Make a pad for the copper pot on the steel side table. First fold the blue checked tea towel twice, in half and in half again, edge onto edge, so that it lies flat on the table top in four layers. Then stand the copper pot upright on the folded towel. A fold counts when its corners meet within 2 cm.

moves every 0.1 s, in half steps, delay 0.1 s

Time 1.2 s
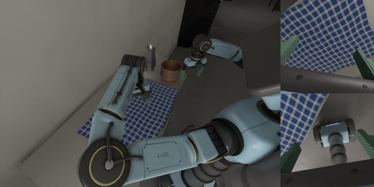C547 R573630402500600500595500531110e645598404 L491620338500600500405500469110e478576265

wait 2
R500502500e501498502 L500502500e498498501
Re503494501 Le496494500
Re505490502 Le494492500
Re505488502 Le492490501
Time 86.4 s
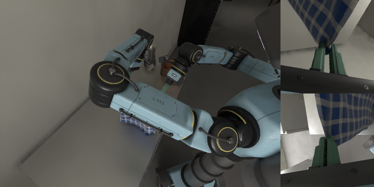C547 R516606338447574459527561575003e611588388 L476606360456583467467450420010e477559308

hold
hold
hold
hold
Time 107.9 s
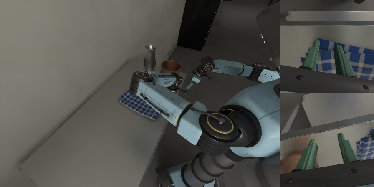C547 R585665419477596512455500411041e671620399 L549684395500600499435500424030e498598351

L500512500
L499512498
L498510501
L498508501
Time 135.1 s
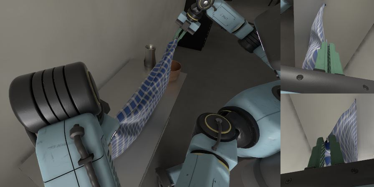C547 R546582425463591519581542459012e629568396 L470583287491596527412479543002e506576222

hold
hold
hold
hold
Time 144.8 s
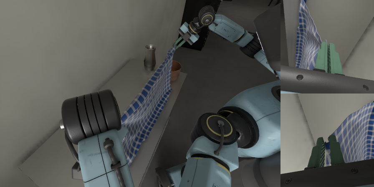C547 R548597434450583526574556463012e642581403 L470596292483593531414470541002e509584219

R484516510501500504500 L482518509499500503500
R486516509501500504500 L488514507
R489510506 L491510503501500502500
R494506502 L494506502
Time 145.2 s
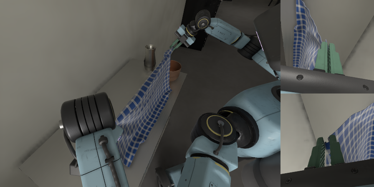C547 R545600436448581527572559463012e641583403 L467599294482593531414469541002e508584219

hold
hold
L500500500
hold
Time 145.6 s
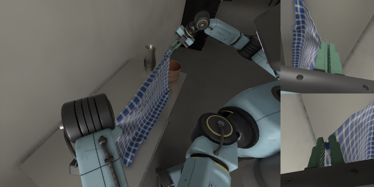C547 R544600436448581527572559463012e640583403 L467599294481593531414469541002e508584219

hold
hold
hold
hold
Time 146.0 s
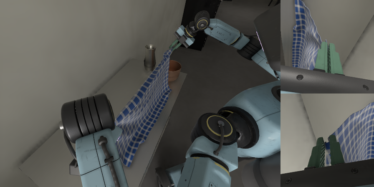C547 R545600436448581527572559463012e640583403 L467599294481593531414469541002e508584219

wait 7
R498500501
R496502501501500502500 L498502501
R494504502 L494504502
R491508503503500503500 L491508503499498503500
R484512504504500505500 L488512507
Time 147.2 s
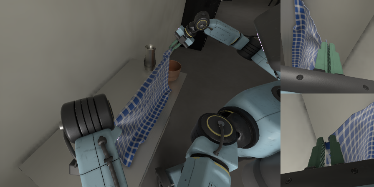C547 R544601437447580527572560464012e640584403 L466600294481593531414469541002e508584220

R482518504502500506500 L484518508499500503500
R482524509503500508500 L480522509499500503500
R478526510505500509500 L479526512500500504500
R476526511505500509500 L479528512500498504500
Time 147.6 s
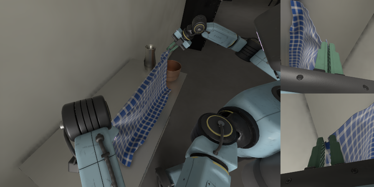C547 R540605438443577529569564465012e639587403 L462604296479593530414468541002e506585221

R476526511503500508500 L478530510500498504500
R476526511503500508500 L476530511
R477528513505502509500 L476528511500500504500
R477530513505502509500 L478528510
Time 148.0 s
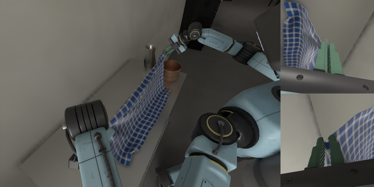C547 R534611440439573531565569467012e637592402 L457611299477593529415466540002e505585222

R478528510505500509500 L478528510500500504500
R478530510505500507500 L476528509
R479528512503500508500 L476528509500498504500
R477528513503500508500 L478528510
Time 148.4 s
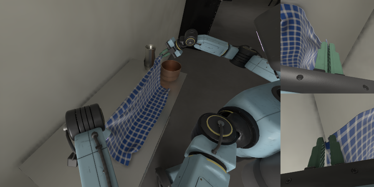C547 R529617443435568534560573469012e634596401 L452617301474592529416464540002e503586223

R477528513505500507500 L478528510499500503500
R476528511505500507500 L476530511498500505500
R477530513505500507500 L477530513e486508509
R479530512503500508500 L479530512500498504500
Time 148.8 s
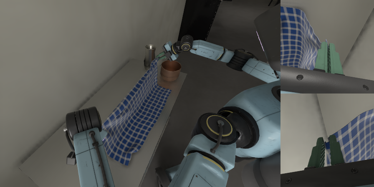C547 R524623446431563536556577471012e631600399 L447624303471592527416462540002e500586225

R479532512503500508500 L481528511
R476530511505500509500 L480528509500500504500
R476530511505500507500 L480528509
R478528510503500508500 L480528509500500504500
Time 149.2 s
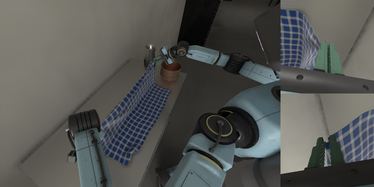C547 R519630448428558537552581474012e626604396 L443630306469591527417460540002e497587227

R480526509503500508500 L483526511
R484526508504502505500 L484524510500498504500
R484522510504502505500 L486520509
R486518509 L489518506501500502500
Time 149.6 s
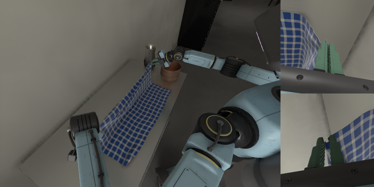C547 R515636450425554539548584475012e621607393 L439636308466590526418458539002e495587229

R492512507501500502500 L491512503
R496508501501500502500 L492508503
L497502503
hold
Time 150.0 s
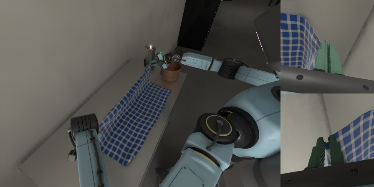C547 R514639451424552539547585476012e619608391 L437638309466590527418458539002e494587230

hold
hold
hold
L500500500
hold
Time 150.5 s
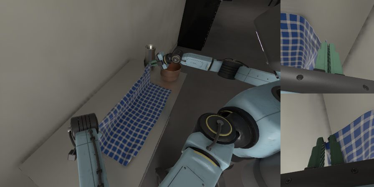C547 R514638451424552539547585476012e620608392 L437638309466590527418458539002e494587230

hold
R500502500 L502502499
R503506501499500498500 L504504499
R506510498499500496500 L508508497497500499500
R508512497496500495500 L511512496497500497500
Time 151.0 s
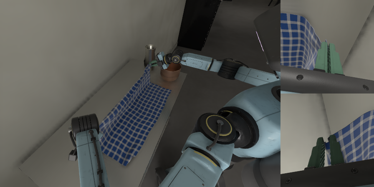C547 R514640451425554539548584476012e620608392 L438639309466591526418458539002e494587230

R511516496495500493500 L513516495496500495500e501506497
R516518496497498492500 L514520493496502495500
R518520496497498492500 L515522494496502495500
R518522496495500491500 L519524493496500495500
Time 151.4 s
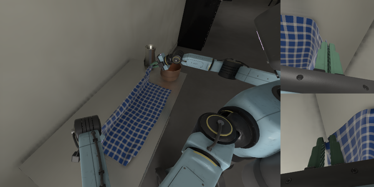C547 R517643450428558537552581474012e622609393 L441643307470592524417462541002e495588230

R518524496494500489500 L519524495495500493500
R519524493494500489500 L519524495493500494500
R519524493494500489500 L522526496493500494500
R519526495494500489500 L524526495495500493500
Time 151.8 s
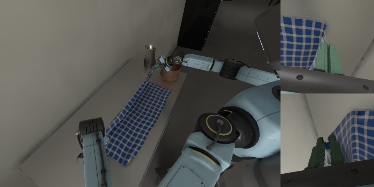C547 R521649449433565534558576470012e623609393 L445649306474595520415468542002e494587230

R519526493494500489500 L523524494495502493500
R519524493494500489500 L523524492495502493500
R521524492496500489500 L520526491495500493500
R521526492497500491500 L520526491495500493500e500506500
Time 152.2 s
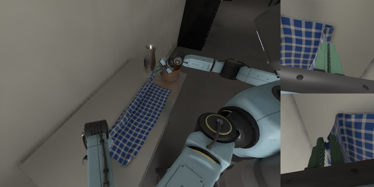C547 R525654448438572532564570468012e625610394 L450654305479596517414474544002e494586230

R521524492495500491500 L520524491496500495500
R519522493494500489500 L520524491494500496500
R516522492494500489500 L520524491493500494500
R514524493494500489500 L520524491495500493500
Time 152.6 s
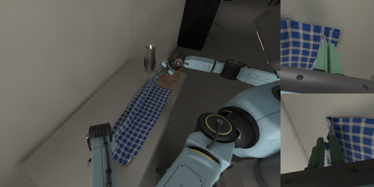C547 R529659446443577529569563465012e626611394 L455660303483598513413479544002e494586230

R517526494494500489500 L520524491496500495500
R519524493496500489500 L520524491496500495500
R521524492496500489500 L520526491496500495500
R520524491495500491500 L520526491496500495500
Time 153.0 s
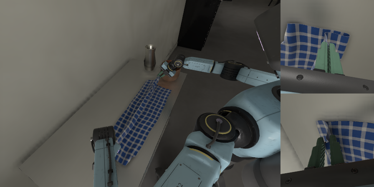C547 R533665444450583526574556463012e626612394 L459665301487599510412483545002e494586230

R519524489495500491500 L520526491495500493500
R519524489494500489500 L520524491495500493500e497506503
R517524489494500489500 L520524491493500494500
R514524493494500489500 L518524491493500494500
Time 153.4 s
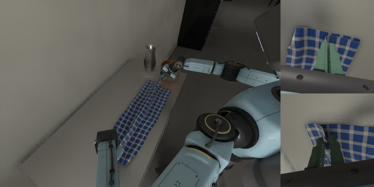C547 R537670442456587522577549460012e627614394 L463671299491599506412489545002e493587231

R515524494495500491500 L518524491495500493500
R517526494497500491500 L518524491495500493500
R517524494497500491500 L518520491495500493500
R514520493495500491500 L516518492495500493500
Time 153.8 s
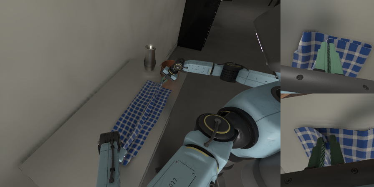C547 R541675441462591519581542459012e626615393 L467676297496600503411495546002e491586233

R512514493495500493500 L513516495496500495500
R509510495498500494500 L509512497496500495500
R508506497 L508508497
R506504498499500498500
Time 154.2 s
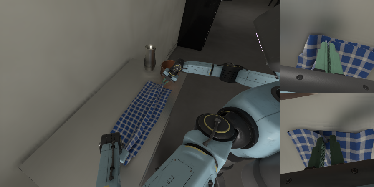C547 R543678439466592517582538458012e625615393 L469678296499600500411499545002e490586234

L502502499
hold
R500500500
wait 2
R502502499 L499502498499500498500
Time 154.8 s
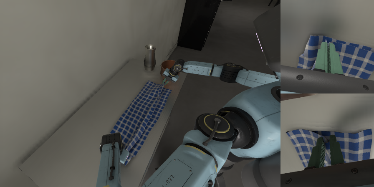C547 R543678439466593517582538458012e626615393 L470679296499600500411499546002e490586234

R503504497499500498500 L500506496
R506508493499500496500 L502508495
R508510493499500496500 L504508494
R508514493499500496500 L504508494
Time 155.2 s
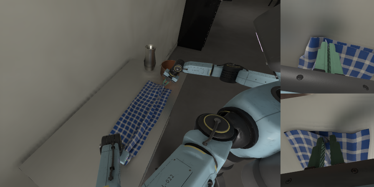C547 R545679438468593517583536458012e626616393 L470680295500600500411500546002e490586234

R508514493497500497500 L504510492
R506510493497500497500 L502508493
R505506496 L500506496
R502502499499500498500
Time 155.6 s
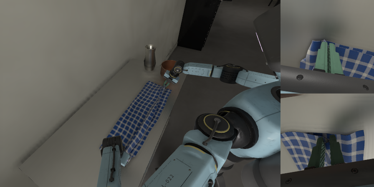C547 R546682437470594515584533457012e626617393 L471682294500600500411500545002e490586234

hold
hold
R500500500
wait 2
L498496501
L498492501
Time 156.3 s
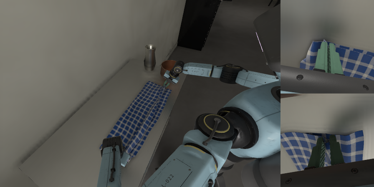C547 R546682437471594515584533457012e626617393 L471682294500600500411500546002e490586234

L496486500
L492478503501500502500
L489472506501500504500
L488468509501502504500
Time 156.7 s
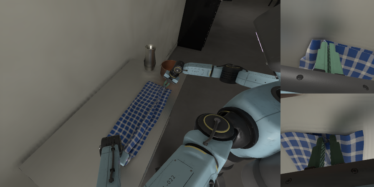C547 R546682437471594515584533457012e626617393 L469678294499600500411499546002e491585233

L485466512503502503500e508502493
L484462514503500503500
L480460516502500506500
L478462516502500506500
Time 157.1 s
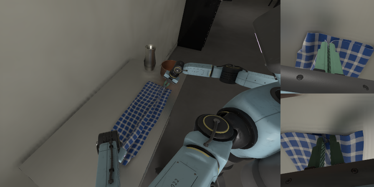C547 R546682437471594515584533457012e626617393 L466670297496600502411496546002e493585232

L478462521502500506500
L475460524504500505500
L475462524504500505500
L474466522502500506500e492508507
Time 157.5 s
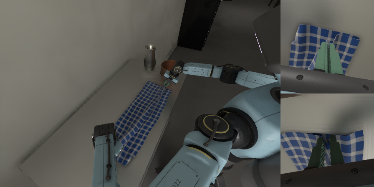C547 R546682437471594515584533457012e626617393 L461661301492600505412491546002e492584233

L475474520502500506500
R500500500 L476480517502500506500
L476484517502500506500
L476488517502500506500
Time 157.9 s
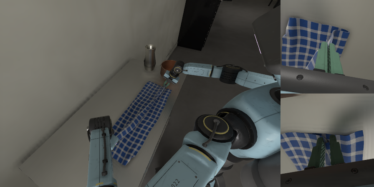C547 R546682437471594515584533457012e626617393 L456656305488599506412486546002e490586235

L478492516
L480496514503500503500
L486498509
L495500504
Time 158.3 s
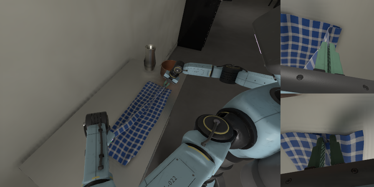C547 R546682437471594515584533457012e626617393 L451655309485599508412484545002e488586237

L505508496
L510518488497500497500
L515524484496500495500
L518530480497500492500
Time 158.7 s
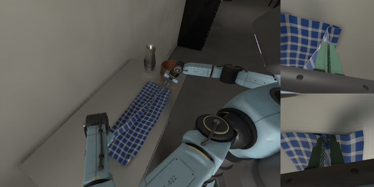C547 R546682437471594515584533457012e626617393 L452657307487599507412485545002e488586237

L521536477497500492500
L523538476497500492500
L523534481495500493500e502504495
L520528484496500495500
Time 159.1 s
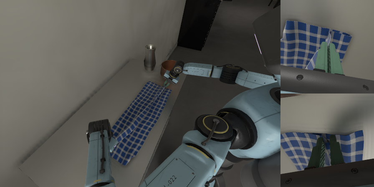C547 R546682437471594515584533457012e626617393 L457665303492600504411491545002e489586235

L517528487498500494500
L518530485498500494500
L518528485498500494500
L519528487496500495500
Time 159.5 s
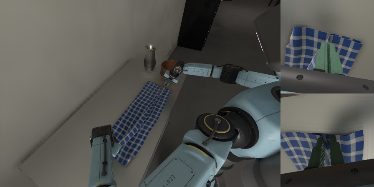C547 R546682437471594515584533457012e626617393 L461671300496600502411495546002e489585235

L515526488
L514524491499502496500
L514520491
L512518493499500498500
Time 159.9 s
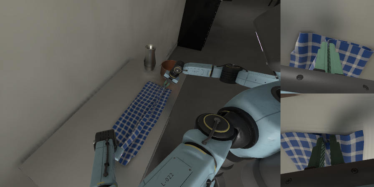C547 R546682437471594515584533457012e626617393 L464677297499600501411499546002e489585236

L513516495e500506500
L511514496499500498500
L509512495499500498500
L506510493
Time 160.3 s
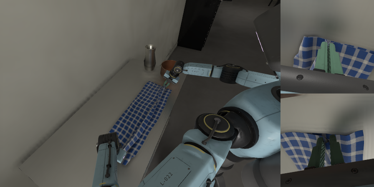C547 R546682437471594515584533457012e626617393 L467680296500600500411500546002e489586236

L503506497
L503502497
hold
hold
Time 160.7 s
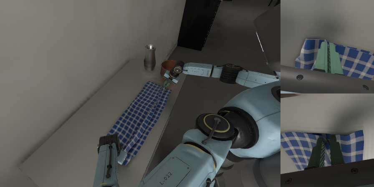C547 R546682437471594515584533457012e626617393 L468681295500600500411500546002e489586236

hold
hold
R500500500500500500540 L500500500500500500540
R500500500500500500540 L500500500500500500540
R500500500500500500530 L500500500500500500538
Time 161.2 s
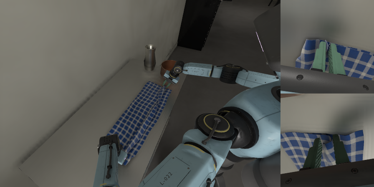C547 R546682437471594515584533457037e626617393 L468681295500600500411500546022e489586236

hold
hold
hold
hold
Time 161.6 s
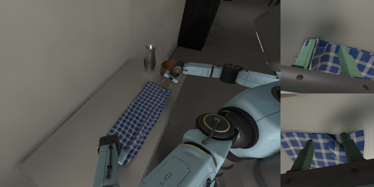C547 R546682437471594515584533457053e626617393 L468681295500600500411500546046e489586236

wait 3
R502496499 L500498500
R503490501 L500494500
R505484502 L500486500
R506480500 L500480500
R506476498 L500476500
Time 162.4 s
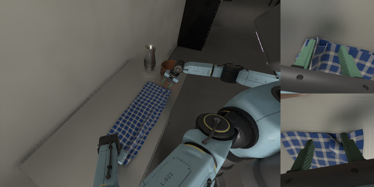C547 R547679437471594515584533457053e628615394 L468679295500600500411500546046e490585235

R503472497 L502474499
R503472497 L502476499
R500476496500502500500 L502480499498498501500e506502493
R495480491501502502500 L498482507497498499500
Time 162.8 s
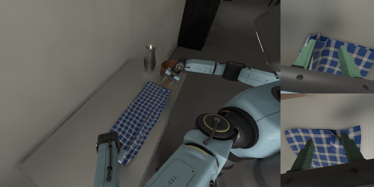C547 R548674437471594515584533457053e631613396 L468674295500600500411500546046e491584233

R487482488503500503500 L495484515499500496500
R475484484504500505500 L492486524498500494500
R463484482503500508490 L491488533498500494491
R458488479503500509500 L491492533496500495500
